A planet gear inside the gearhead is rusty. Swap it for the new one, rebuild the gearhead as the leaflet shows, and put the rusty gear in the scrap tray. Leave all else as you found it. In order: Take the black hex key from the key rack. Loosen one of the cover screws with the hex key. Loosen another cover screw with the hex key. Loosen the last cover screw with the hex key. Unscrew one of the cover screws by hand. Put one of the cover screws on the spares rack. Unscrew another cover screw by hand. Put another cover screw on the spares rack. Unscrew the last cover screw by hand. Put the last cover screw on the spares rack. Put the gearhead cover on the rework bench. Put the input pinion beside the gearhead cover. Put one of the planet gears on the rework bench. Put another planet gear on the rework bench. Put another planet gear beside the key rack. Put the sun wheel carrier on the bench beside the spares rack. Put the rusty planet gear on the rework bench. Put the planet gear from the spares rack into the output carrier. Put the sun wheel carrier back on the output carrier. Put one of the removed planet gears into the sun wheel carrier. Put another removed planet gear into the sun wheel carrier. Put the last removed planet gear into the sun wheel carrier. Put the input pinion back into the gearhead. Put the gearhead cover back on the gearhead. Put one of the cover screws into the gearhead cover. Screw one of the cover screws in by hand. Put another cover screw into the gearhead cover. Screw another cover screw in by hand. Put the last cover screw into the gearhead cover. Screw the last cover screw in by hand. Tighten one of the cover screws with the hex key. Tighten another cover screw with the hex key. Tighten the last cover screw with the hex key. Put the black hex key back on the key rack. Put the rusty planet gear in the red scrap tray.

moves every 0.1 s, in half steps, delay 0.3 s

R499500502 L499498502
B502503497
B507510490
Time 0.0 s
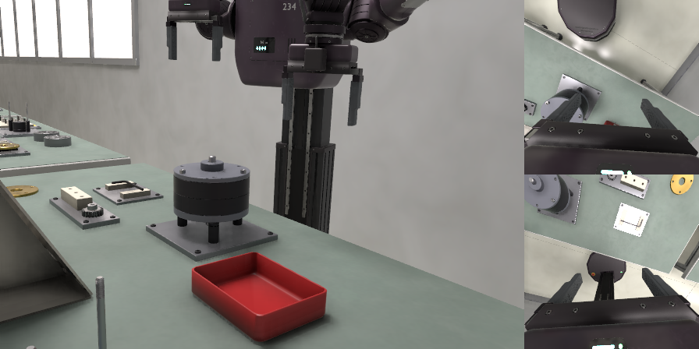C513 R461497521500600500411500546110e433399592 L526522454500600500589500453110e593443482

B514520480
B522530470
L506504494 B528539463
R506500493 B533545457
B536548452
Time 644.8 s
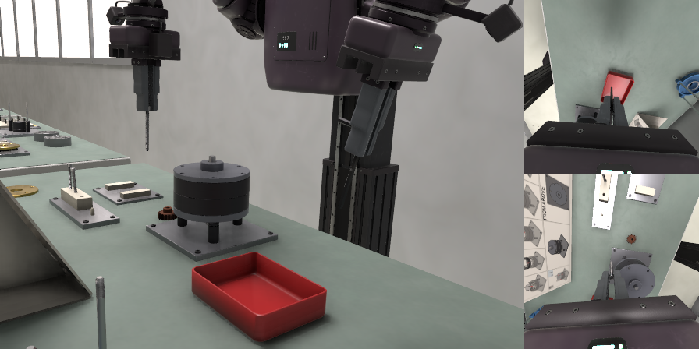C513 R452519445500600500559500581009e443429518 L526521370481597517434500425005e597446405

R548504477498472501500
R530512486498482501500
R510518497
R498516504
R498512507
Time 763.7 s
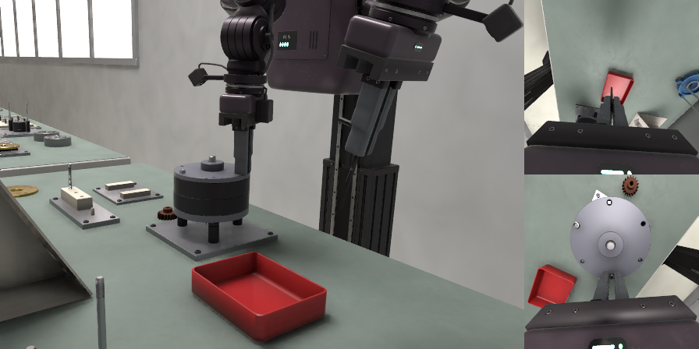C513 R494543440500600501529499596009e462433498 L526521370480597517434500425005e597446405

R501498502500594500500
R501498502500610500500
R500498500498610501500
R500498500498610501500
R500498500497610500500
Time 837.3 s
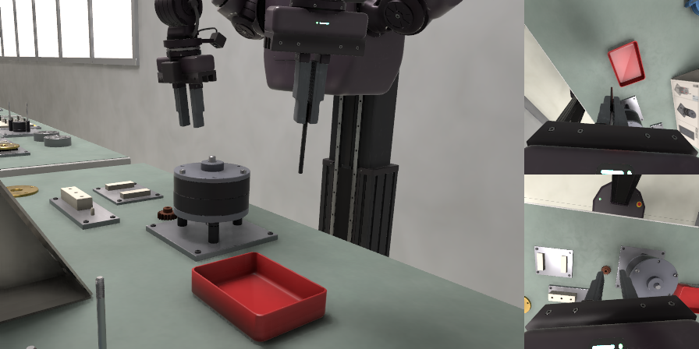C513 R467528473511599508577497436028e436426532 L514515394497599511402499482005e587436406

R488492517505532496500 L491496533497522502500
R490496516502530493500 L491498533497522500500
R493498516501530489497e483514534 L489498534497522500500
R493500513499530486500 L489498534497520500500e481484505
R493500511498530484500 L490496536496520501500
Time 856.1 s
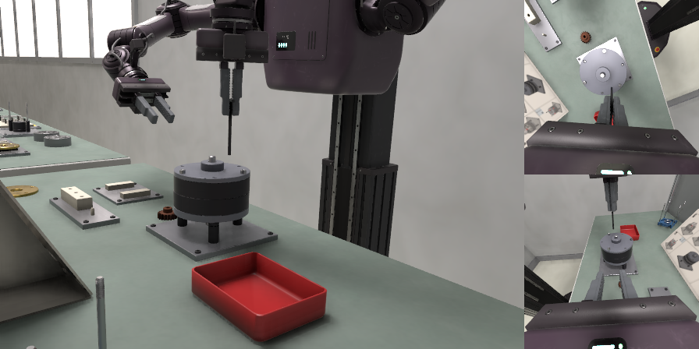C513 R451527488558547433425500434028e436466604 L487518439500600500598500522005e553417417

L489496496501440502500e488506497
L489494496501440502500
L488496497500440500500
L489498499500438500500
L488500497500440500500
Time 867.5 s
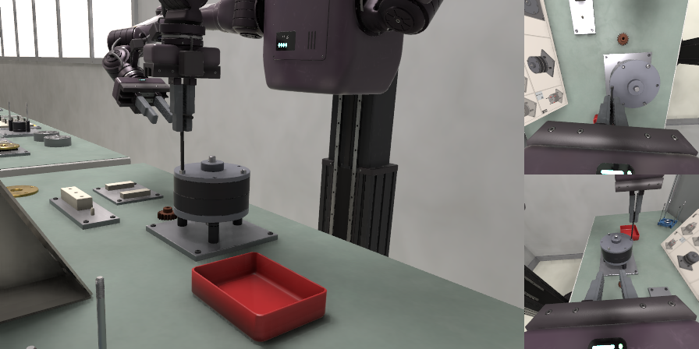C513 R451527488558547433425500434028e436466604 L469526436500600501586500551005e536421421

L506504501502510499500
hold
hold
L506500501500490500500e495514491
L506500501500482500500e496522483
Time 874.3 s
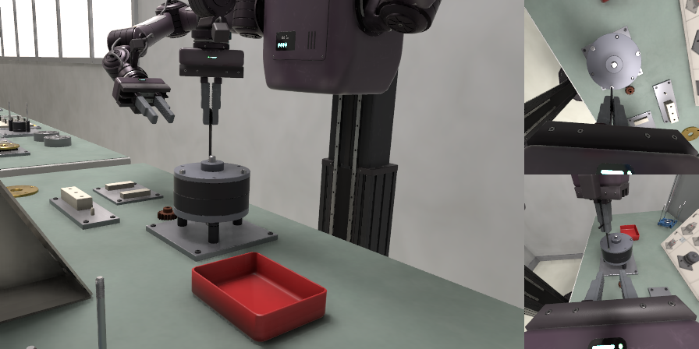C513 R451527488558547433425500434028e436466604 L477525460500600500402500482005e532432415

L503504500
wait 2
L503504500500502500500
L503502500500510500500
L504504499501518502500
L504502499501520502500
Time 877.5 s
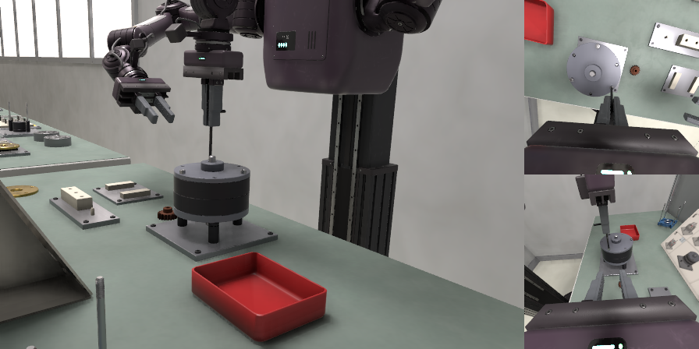C513 R451527488558547433425500434028e436466604 L478526460499600500427499568005e533428417

L504504499500522500500
L504504499501520502500
L504502499500520500500
L504502499500520500500
L504504499500520500500
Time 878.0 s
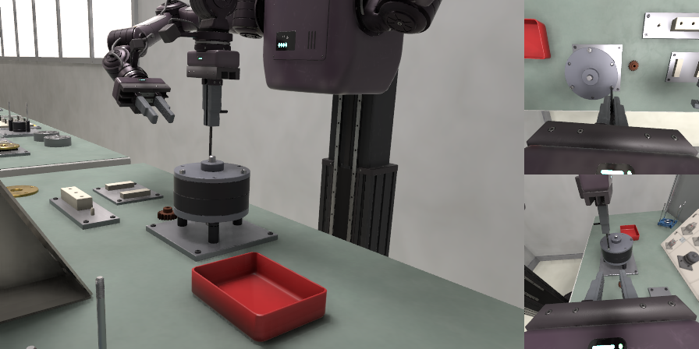C513 R451527488558547433425500434028e436466604 L478526460500600500442500582005e533427417

L504504499500520500500
L504502499500520500500
L504504499500520500500
L504504499500522500500
L504504499500522500500
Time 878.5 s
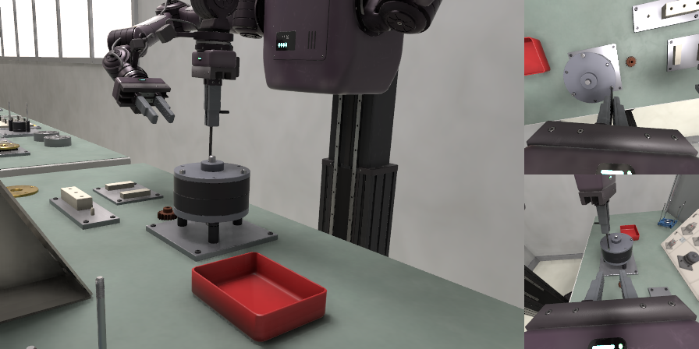C513 R451527488558547433425500434028e436466604 L478526460499600500460500592005e533427418

L503504500499520498500
L503504500499520498500
L504504499500520500500
L504504499500520500500
L504502499500520500500
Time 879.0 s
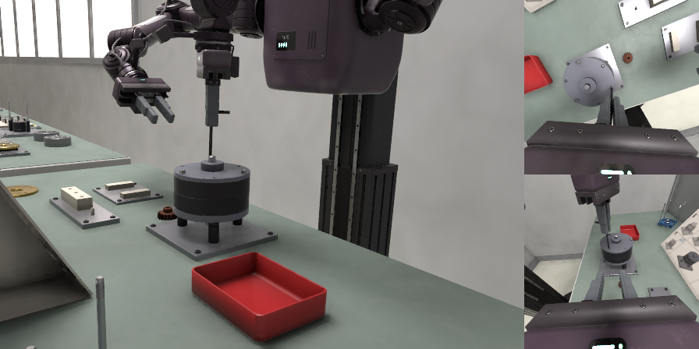C513 R451527488558547433425500434028e436466604 L478526460500600500479500598005e533426418

L504502499500520500500
L504504499500522500500
L504504499500522500500
L504504499500520500500
L504502499500520500500
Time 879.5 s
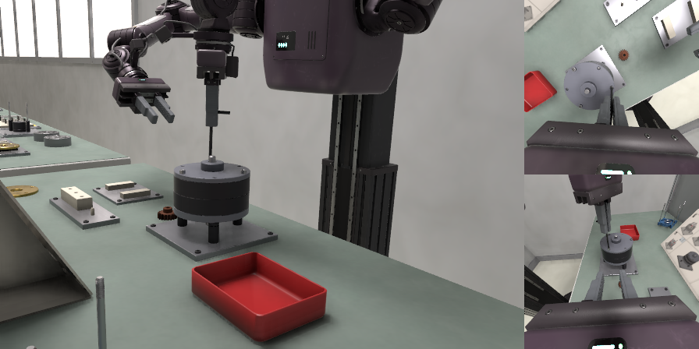C513 R451527488558547433425500434028e436466604 L478526460499600500496500600005e533425419

L504504499500520500500
L504504499500520500500
L503504500499522498500
L503504500499522498500
L504504499500520500500
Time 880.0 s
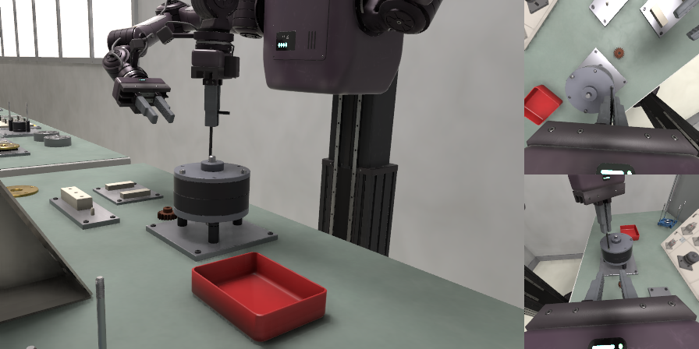C513 R451527488558547433425500434028e436466604 L478526460499600500518500598005e534424419

L504504499500518500500
hold
hold
hold
L504502499500508500500
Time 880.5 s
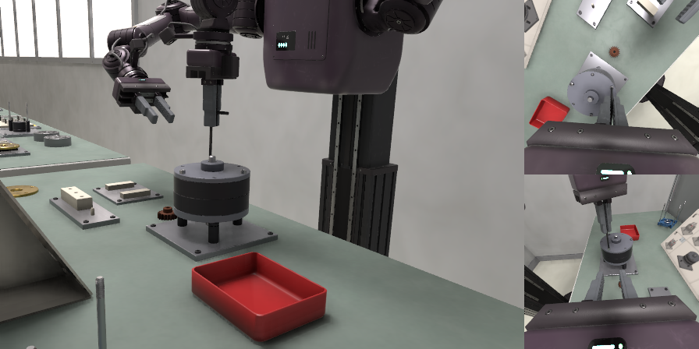C513 R451527488558547433425500434028e436466604 L478526460500600500535500594005e534423420

L503504498500518500500
L503504498500522500500
L504504499500522500500
L504504499500524500500
L504504499500524500500
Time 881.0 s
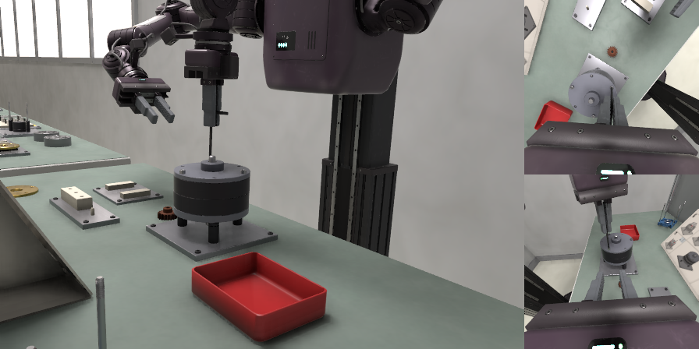C513 R451527488558547433425500434028e436466604 L478526460500600500543500590005e534423420

L504504499500522500500
L503504498500522500500
L503504498500524500500
L502502499499524498500
L503504500497524500500
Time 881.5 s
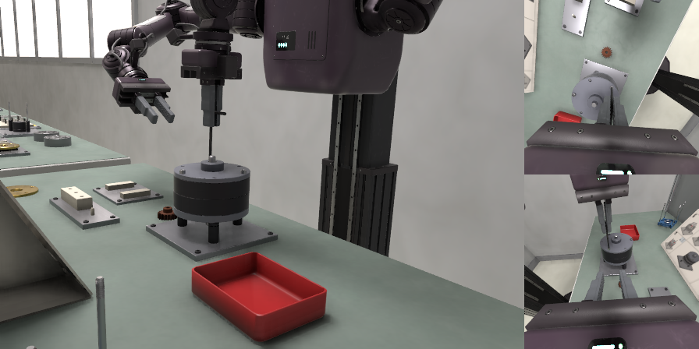C513 R451527488558547433425500434028e436466604 L478526459500600500561500579005e534422421

L504504499498524501500
L504504499500524500500
L504502499500522500500
L504504499500522500500
L504504499500524500500
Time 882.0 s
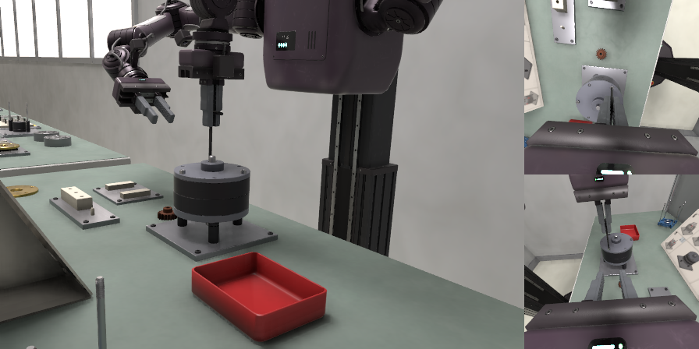C513 R451527488558547433425500434028e436466604 L478526459500600500577500563005e534420422

L504504499500524500500
L504502499500524500500
L504504499500524500500
L504504499500524500500
L504504499500524500500
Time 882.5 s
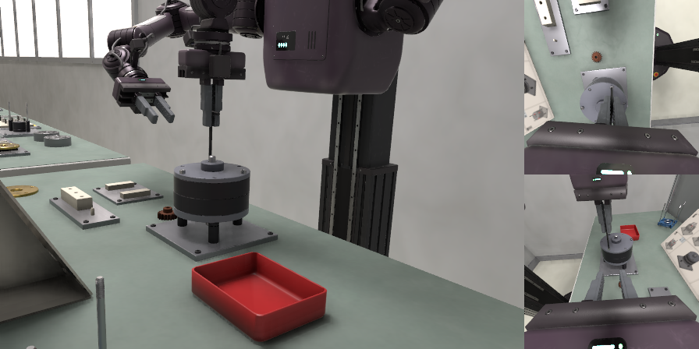C513 R451527488558547433425500434028e436466604 L478526459500600500588500547005e534419423

L504504499500524500500
L504504499500524500500
L504504499500524500500
L504504499500522500500
L503504500499522498500
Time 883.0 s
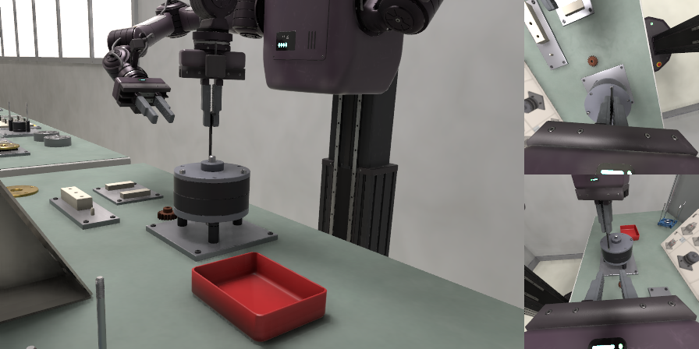C513 R451527488558547433425500434028e436466604 L478526459499600500596500527005e534418424

L503504500499524498500
L503504498500524500500
L504502499500524500500
L504504499500524500500
L504504499500524500500
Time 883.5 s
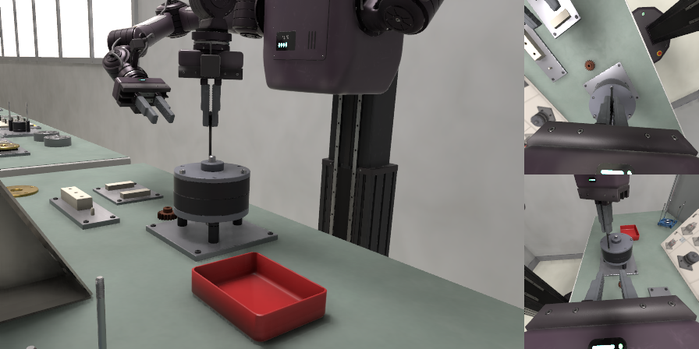C513 R451527488558547433425500434028e436466604 L478526459500600500600500504005e534417425

L504504499500524500500
L504504499500524500500
L504504499500524500500
L504504499500524500500
L503504498500524500500
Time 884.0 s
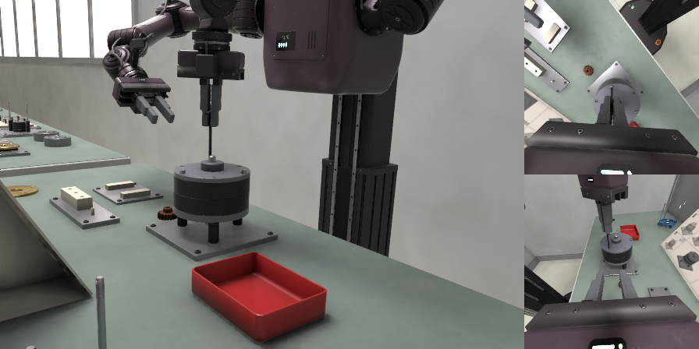C513 R451527488558547433425500434028e436466604 L478526459499600500598500482005e534416426

L503504500499524498500
L502504499499524498500
L503504498500524500500
L503504498500524500500
L503502498500524500500
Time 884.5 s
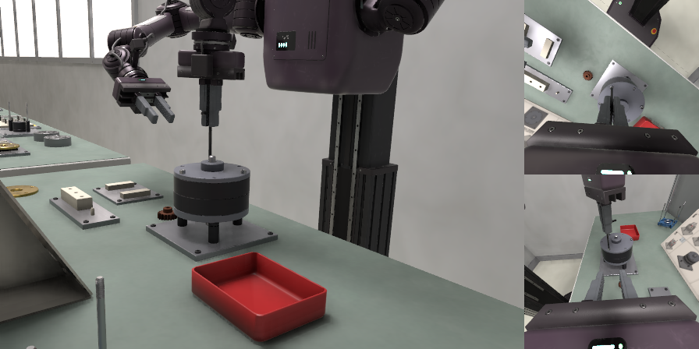C513 R451527488558547433425500434028e436466604 L477526459500600500592500461005e534415428

L503502498500524500500
L503504498500520500500
L503504498500514500500
L502504499499510498500
L502504499499508498500
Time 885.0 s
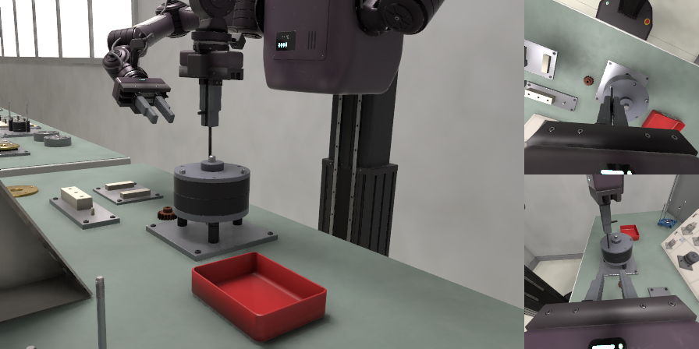C513 R451527488558547433425500434028e436466604 L477526459500600500582501443005e534414429

L503504498500508500500
L503504498500508500500
L503502498500508500500
L504504499498510501500
L504504499498510501500
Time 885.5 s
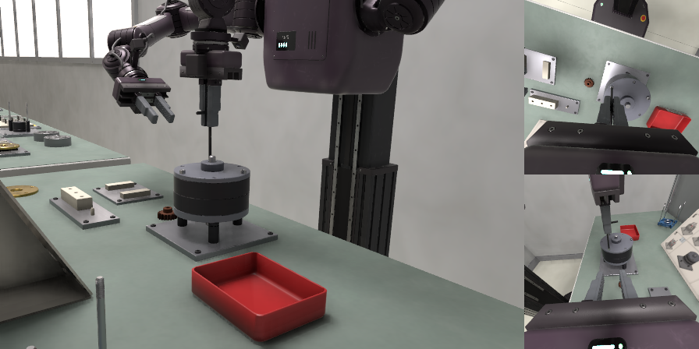C513 R451527488558547433425500434028e436466604 L477526459500600500577500436005e534414429

L504504499499508498500
L504502499499508498500
L504504499500510500500
L504504499500510500500
L504504499500508500500
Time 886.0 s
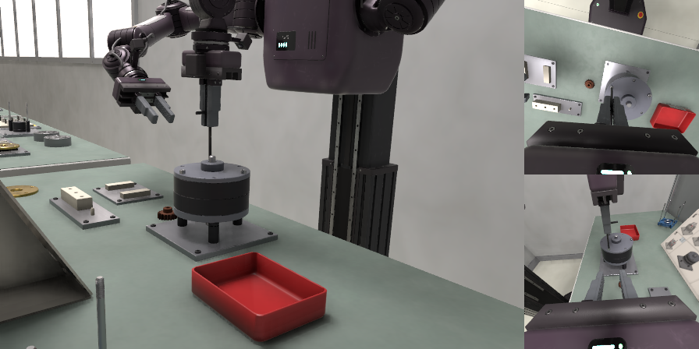C513 R451527488558547433425500434028e436466604 L477526459500600500572500431005e534413430

L503502500499508498500
L503504500499510498500
L503504498502510499500
L503502498502508499500
L504502499500506500500
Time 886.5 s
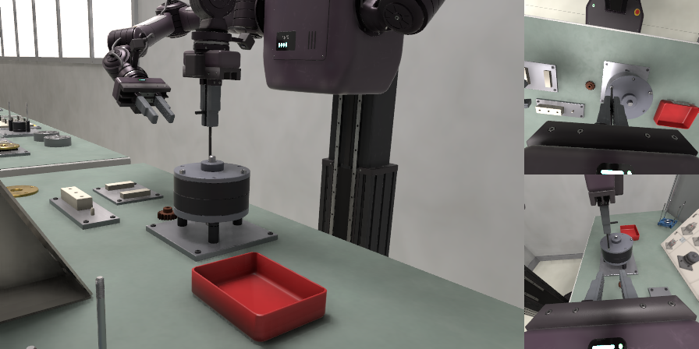C513 R451527488558547433425500434028e436466604 L477526460500600499567500426005e534413430

hold
hold
L504500499500490500500
L503498500499480498500
L502496499499484498500
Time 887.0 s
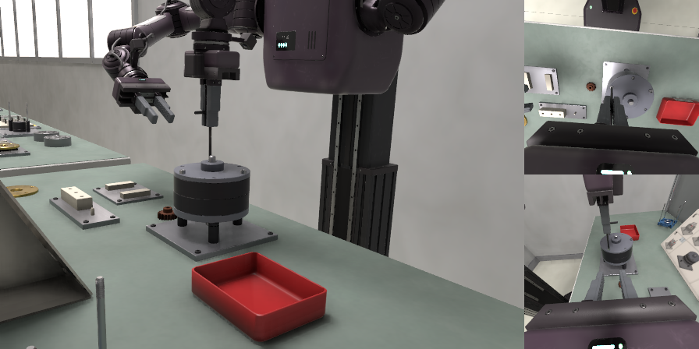C513 R451527488558547433425500434028e436466604 L477526460499600500564500423005e535412431

L502494499500494500500
L504492499
L503492500498496501500
L503496500500474500500
L503498500500448500500
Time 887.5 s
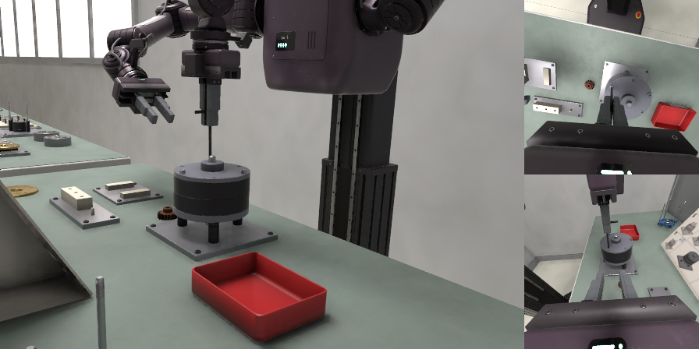C513 R451527488558547433425500434028e436466604 L477526459500600500571500430005e534413430

L506500498501438502500
L506500498501436502500
L504498499500436500500
L503498500500438500500
L503500500500438500500
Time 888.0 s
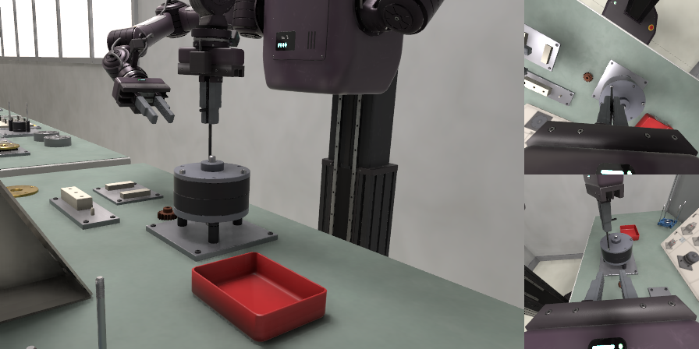C513 R451527488558546433425500434028e436466604 L477525459500600500590500456005e535415428

L504500499500436500500e495510491
L504498499500436500500
L504498502500436500500
L504500502500436500500
L503500500500438500500
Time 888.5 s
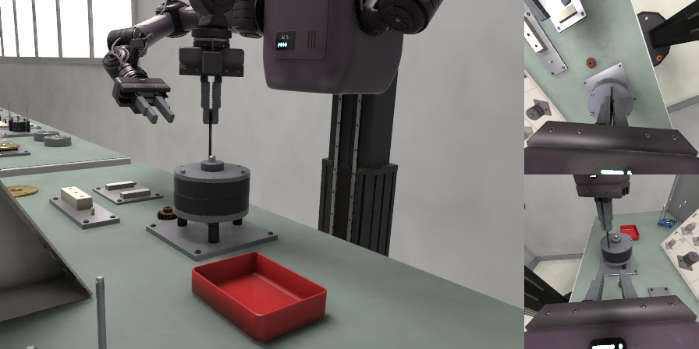C513 R451527488558546433425500434028e436466604 L478525459500600500598500521005e534418424

L504500499501438502500
L504498502498436501500
L506498501500436500500e496510495
L504498502500436500500
L503500500500436500500
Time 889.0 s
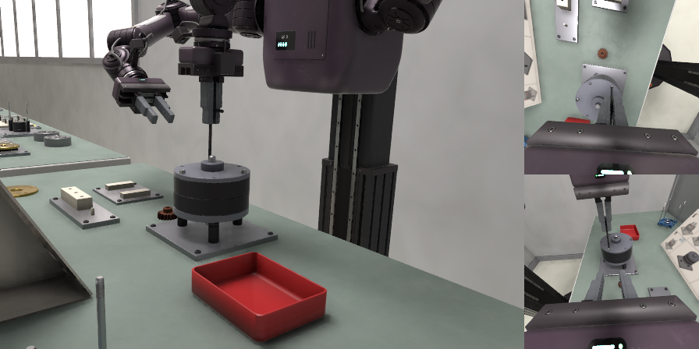C513 R451527488558547433425500434028e436466604 L478525459500600500572500569005e534422420

L503500500500440500500
L503498500500464500500
hold
L503500500
hold
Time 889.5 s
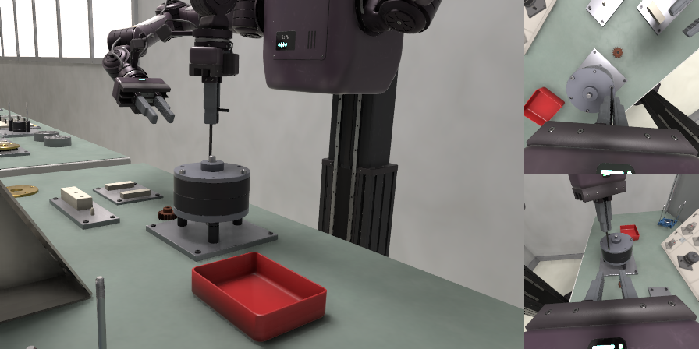C513 R451527488558547433425500434028e436466604 L478525460500600500517500598005e533426418

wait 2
L503500500
L503502500
L503504500
L503506500
L503506500
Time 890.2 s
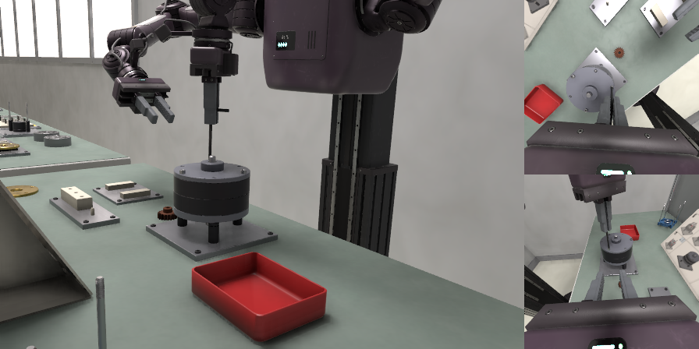C513 R451527488558547433425500434028e436466604 L478525460500600500516500599005e533426418

L503502500
hold
L503502500
L504502499501502502500
L504502499501510502500
L503504500500516500500
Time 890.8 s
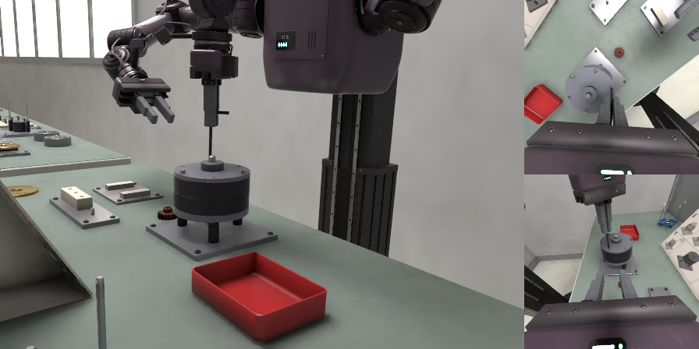C513 R451527488558547433425500434028e436466604 L478526460501600500516500599005e532426418

L503504500500518500500
L503504500500520500500
L503502500500520500500
L504502499501518502500
L504504499501520502500
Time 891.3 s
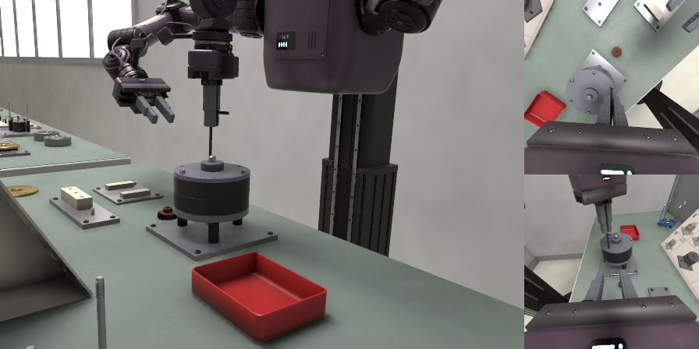C513 R451527488558547433425500434028e436466604 L478526460500600500525500597005e533426418

L503504500500518500500
L503502500500512500500
L503502500500510500500
L504504499501510502500
L504504499501508502500
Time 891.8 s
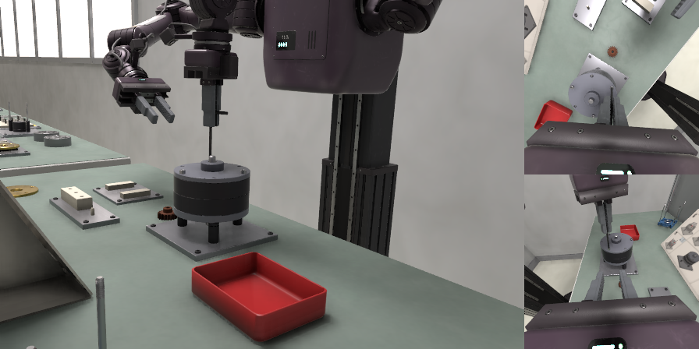C513 R451527488558547433425500434028e436466604 L478526460500600500541500591005e533425419

L504502499500508500500
L504502499500508500500
L506504501500508500500
L506504501500508500500
L506502501500508500500
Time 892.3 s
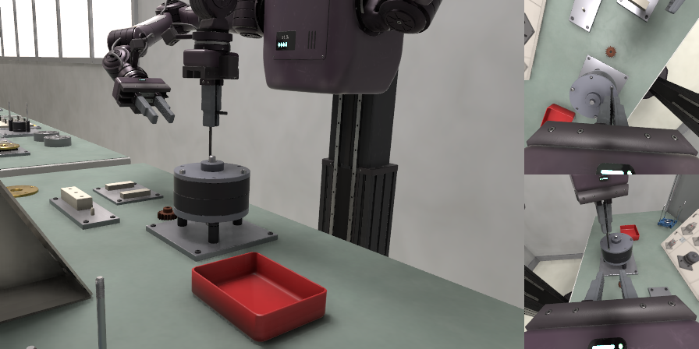C513 R451527488558547433425500434028e436466604 L478526460500600500547500588005e533425419

L504502499502508499500
L504504499502508499500
L504504499500512500500
L504504499500516500500
L504504499500520500500
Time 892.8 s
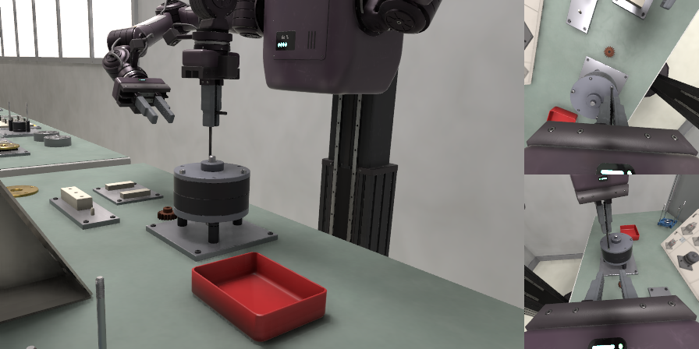C513 R451527488558547433425500434028e436466604 L478526460500600500552500585005e533425419

L504504499500520500500
L504504499500520500500
L506504501500520500500
L506504501500522500500
L504504499502522499500
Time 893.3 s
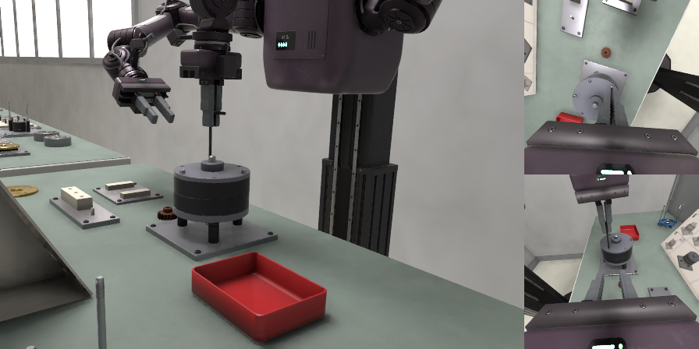C513 R451527488558547433425500434028e436466604 L478526460500600500563500577005e533424420

L504504499502520499500
L504502499500520500500
L504502499500522500500
L504504499500522500500
L504504499500520500500
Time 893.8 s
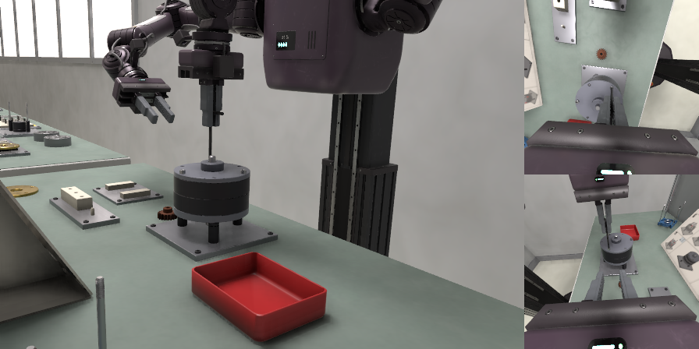C513 R451527488558547433425500434028e436466604 L478526460500600500576500565005e533423420

L504504499500520500500
L503504498502522499500
L504504499502522499500
L502500499500500500500
hold
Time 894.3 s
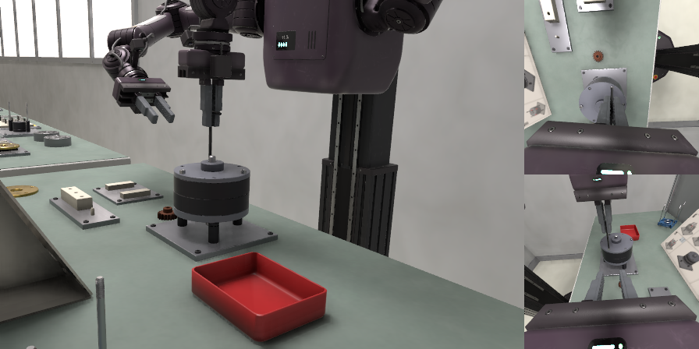C513 R451527488558547433425500434028e436466604 L478526460499600499585501553005e533422421

hold
hold
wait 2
L503498500500494500500
L503496500500486500500
L502494499
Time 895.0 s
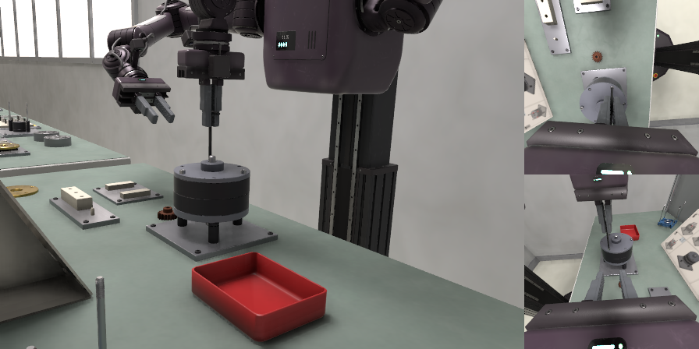C513 R451527488558547433425500434028e436466604 L478526459500600500587500550005e533422421

L502490499
L502484499
L503482500
hold
hold
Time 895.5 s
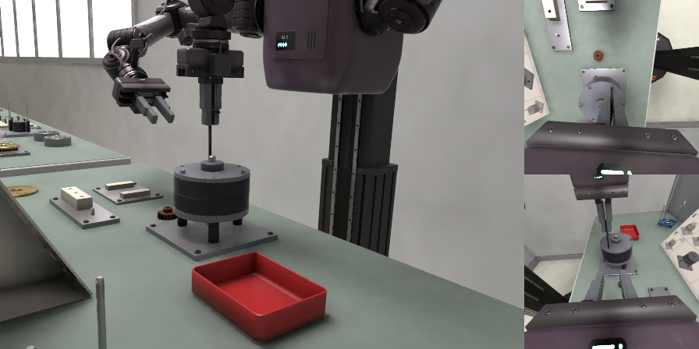C513 R451527488558547433425500434028e436466604 L478525459501600500584499555005e533422421

hold
hold
R504500499499500498500 L501498502500492500500
R506500501496500498500 L499496506500484500500
R506500501495500497500 L497494512498478501500
R506500501493500495500 L497496515498472501500
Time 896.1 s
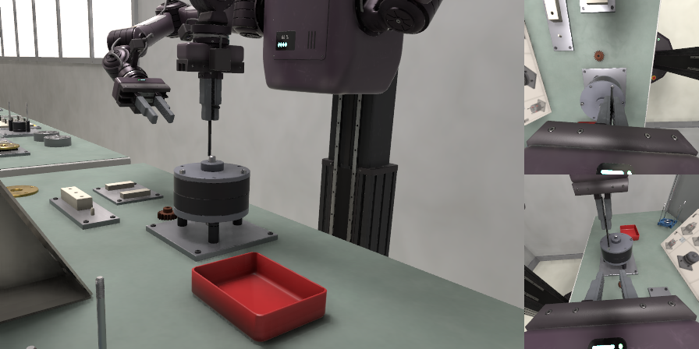C513 R451527488558546433425500434028e436466604 L477523459500600500583500555005e534421421

R507500502493500495500 L496496514501468502500
R508500501493500495500 L496494514501468502500
R509500498495500494500 L496494514500470500500
R507500499492500493500 L496494514500470500500
R506500501492500493500 L496494514500468500500
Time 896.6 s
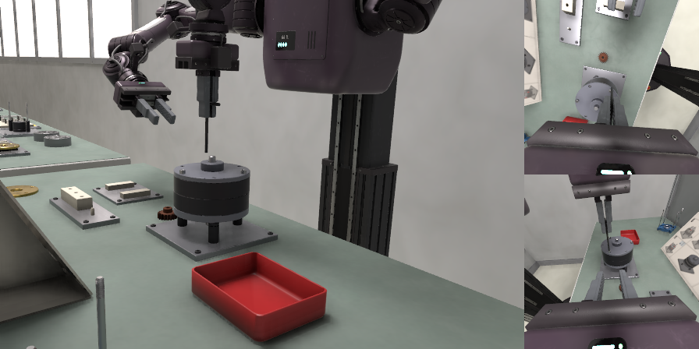C513 R452528488560540431425499434028e437467605 L476522463500600500567500575005e532423421

R506500501493500495500 L494494515500468500500
R507500499493500495500 L494496515500470500500e485502510
R508500501493500495500 L493498513500470500500
R508500501493500495500 L494500512501468502500
R508500501493502495500 L496500514501468502500
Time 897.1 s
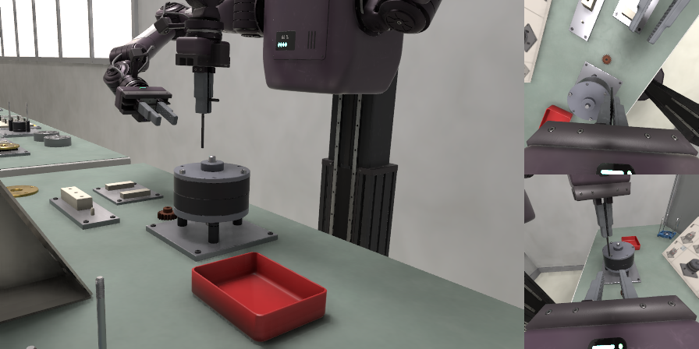C513 R453528488562532428425500434028e436468604 L473521467500600500542500591005e529424423

R507500499492500493500 L494500515500468500500
R506500501492500493500 L493500516500470500500
R506502501495500494500 L493500516500470500500
R507500502493500495500 L494500515500468500500
R508500501493500495500 L494500515500468500500
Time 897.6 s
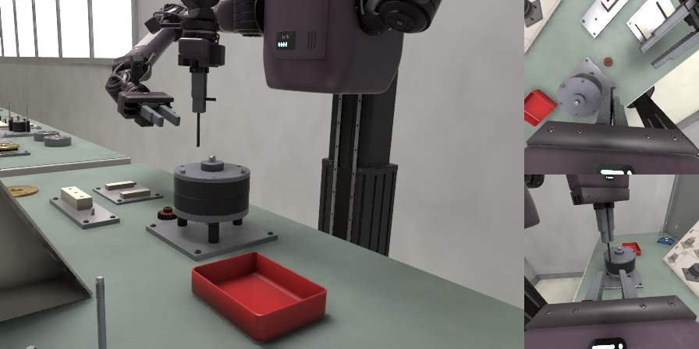C513 R454528488564523427425500434028e436469604 L471521471500600500512500599005e525426424

R508500501493500495500 L494500515500470500500
R507500499492500493500 L494500515498470501500
R507500499492500493500 L494500515498468501500
R509500498493500495500 L496500514501468502500e488504510
R513502497493500495500 L494500512501468502500
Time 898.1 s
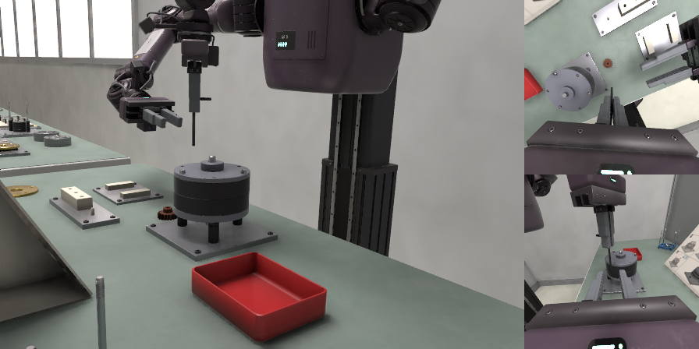C513 R455529488565515425425500434028e436470603 L468521475500600500483500598005e521429426

R517504492493502495500 L492502512500468500500e490498516
R520504489495502494500 L493502513500470500500e490492523
R520502489492500493500 L494502512500470500500
R518502491492500493500 L495502509500470500500
R515504490495500497500 L496502508500476500500
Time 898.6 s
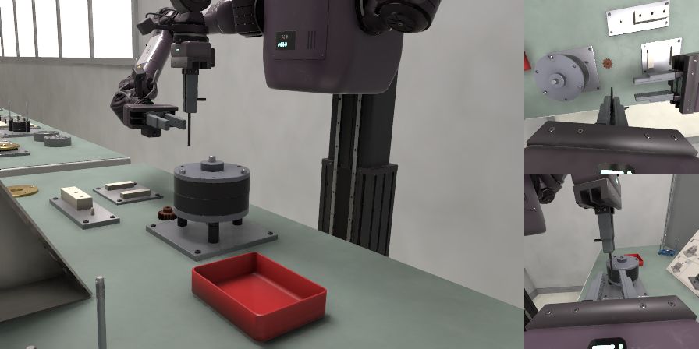C513 R458530487565507424424500435028e434472601 L465522479500600500453500588005e517429429

R512502493496500498500 L499500506501482502500
R507500497 L501498504501490502500
hold
hold
hold
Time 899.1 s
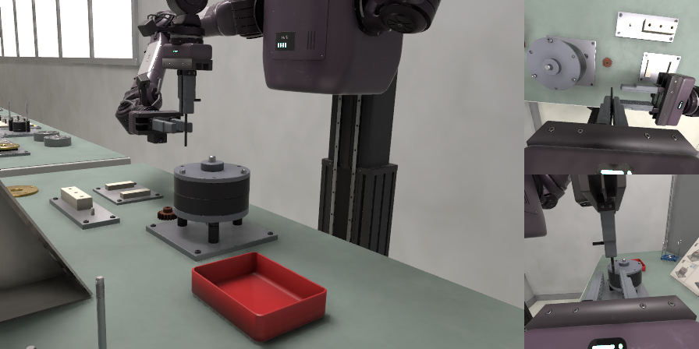C513 R461531485565500424424500435028e432475597 L463523481500600500435500576005e515430432

hold
R504500499
R506500498
R506498498
hold
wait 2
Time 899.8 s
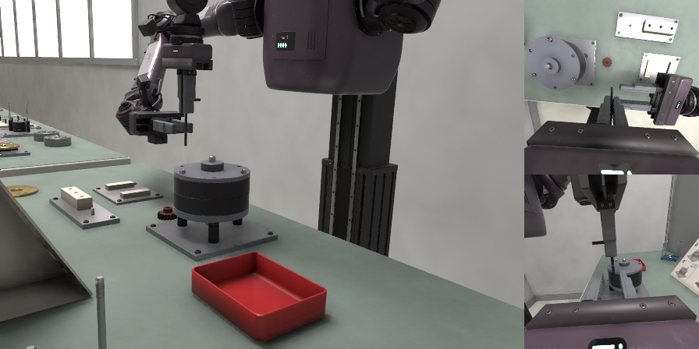C513 R461531485565500424424500435028e432475597 L463523481500600500434500576005e515431432

R505498491
R508498481500500500496
R512498480
R515498480500500500494
R516498485500500500504e491500482
